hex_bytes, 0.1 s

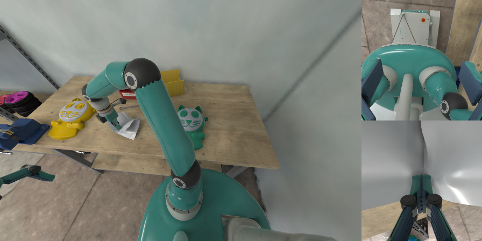R -344 540 377, 0 100 0, 85 0 -53, 0. L -300 294 9, 0 100 0, 9 0 100, 96. Camera 1498, 0 79 61, 100 0 0

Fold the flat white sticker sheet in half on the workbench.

8087FB85F800800800FF7800800800800800800000
